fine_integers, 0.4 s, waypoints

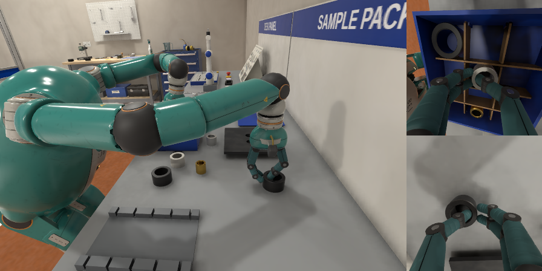R 641 -332 887, 0 0 -100, -96 26 0, 9, tips 0 -14 145, 12 13 147, -12 12 147. L 410 51 898, -20 5 -98, 95 -25 -20, 1, tips 0 10 145, 12 -9 147, -12 -9 147. Base. Camera 412 -782 1247, 13 89 -43, 98 -17 -5
64145,-33192,88699,-19043,24965,-26,891,0,-1379,14520,1151,1278,14657,-1151,1166,14683,40981,5091,89805,-23525,-18200,1851,135,0,952,14514,1152,-909,14691,-1152,-878,14655,0,0,0

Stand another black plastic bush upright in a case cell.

64139,-33172,88716,-18930,25037,-15,0,0,-1115,14551,1151,933,14677,-1151,839,14649,40962,5082,89739,-23556,-18226,1835,1350,0,1619,14482,1152,-1564,14659,-1152,-1522,14626,-5,9,0
